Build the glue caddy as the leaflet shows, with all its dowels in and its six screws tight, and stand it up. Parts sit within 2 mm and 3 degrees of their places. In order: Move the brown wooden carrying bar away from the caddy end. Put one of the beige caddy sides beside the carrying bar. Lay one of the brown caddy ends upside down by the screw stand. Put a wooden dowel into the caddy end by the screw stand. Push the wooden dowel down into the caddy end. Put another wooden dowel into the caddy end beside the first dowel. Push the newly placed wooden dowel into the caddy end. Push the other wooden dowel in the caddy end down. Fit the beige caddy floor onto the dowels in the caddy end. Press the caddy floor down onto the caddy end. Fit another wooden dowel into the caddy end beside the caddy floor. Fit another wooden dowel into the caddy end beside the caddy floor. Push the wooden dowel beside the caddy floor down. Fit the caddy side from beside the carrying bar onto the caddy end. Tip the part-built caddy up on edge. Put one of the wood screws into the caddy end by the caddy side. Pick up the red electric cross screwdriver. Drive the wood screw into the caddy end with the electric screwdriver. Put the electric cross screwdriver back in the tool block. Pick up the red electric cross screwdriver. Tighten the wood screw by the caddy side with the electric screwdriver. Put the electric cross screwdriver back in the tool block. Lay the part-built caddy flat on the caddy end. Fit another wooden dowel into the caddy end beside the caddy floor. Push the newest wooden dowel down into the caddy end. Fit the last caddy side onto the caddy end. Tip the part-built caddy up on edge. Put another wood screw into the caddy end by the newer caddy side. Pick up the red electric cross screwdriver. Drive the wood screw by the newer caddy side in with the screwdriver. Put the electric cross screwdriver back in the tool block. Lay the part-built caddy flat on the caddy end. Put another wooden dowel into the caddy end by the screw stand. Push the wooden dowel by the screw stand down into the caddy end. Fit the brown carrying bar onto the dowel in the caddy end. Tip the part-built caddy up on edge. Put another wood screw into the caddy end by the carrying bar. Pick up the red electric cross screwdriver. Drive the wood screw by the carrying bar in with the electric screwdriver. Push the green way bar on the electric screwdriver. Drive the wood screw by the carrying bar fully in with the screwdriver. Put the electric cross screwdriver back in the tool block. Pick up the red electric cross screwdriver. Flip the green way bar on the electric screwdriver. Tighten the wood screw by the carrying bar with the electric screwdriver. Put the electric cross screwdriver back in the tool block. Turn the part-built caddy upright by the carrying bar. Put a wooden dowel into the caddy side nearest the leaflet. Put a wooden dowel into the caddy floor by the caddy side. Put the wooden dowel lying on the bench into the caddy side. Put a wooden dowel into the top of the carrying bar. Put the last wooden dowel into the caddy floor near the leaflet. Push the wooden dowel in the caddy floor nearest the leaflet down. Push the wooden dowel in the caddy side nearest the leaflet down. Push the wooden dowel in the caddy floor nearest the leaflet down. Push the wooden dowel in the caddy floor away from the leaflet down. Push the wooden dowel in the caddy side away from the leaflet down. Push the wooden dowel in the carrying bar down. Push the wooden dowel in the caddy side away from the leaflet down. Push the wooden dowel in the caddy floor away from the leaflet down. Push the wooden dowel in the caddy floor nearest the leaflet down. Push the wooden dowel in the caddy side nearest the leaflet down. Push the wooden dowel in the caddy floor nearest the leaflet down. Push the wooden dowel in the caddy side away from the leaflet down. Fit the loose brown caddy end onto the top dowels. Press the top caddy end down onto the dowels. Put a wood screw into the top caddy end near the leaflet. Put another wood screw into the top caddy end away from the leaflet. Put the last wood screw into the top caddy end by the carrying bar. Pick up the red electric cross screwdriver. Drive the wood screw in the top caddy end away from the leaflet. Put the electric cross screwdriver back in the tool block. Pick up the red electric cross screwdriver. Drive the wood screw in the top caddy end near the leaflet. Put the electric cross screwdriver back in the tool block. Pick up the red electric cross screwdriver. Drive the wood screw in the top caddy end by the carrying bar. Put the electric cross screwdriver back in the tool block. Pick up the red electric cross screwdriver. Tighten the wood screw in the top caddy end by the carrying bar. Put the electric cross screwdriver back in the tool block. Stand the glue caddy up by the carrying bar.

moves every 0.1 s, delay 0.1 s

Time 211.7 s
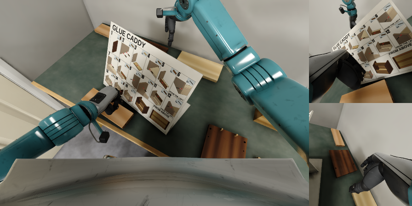C563 R513594375490599499490500599095t514487622i517613618m503582614e564571298 L466614307519594528470533410000t521456580i518452624m506457575e387591234 E500562

Rt501485488
hold
Rt502498497m501504498
R503501500500501500500
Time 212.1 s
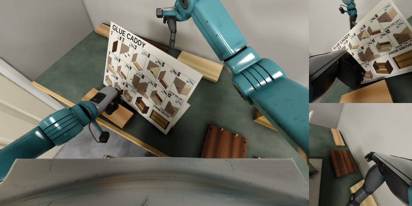C563 R513594375490599499490500599096t515464607i521629607m504629609e564571298 L466614307519594528470533410000t521456580i518452624m506457575e387591234 E500562

R510504501500504501500
R520509501500507502500
R529513502500510502500
R534516502500512503500
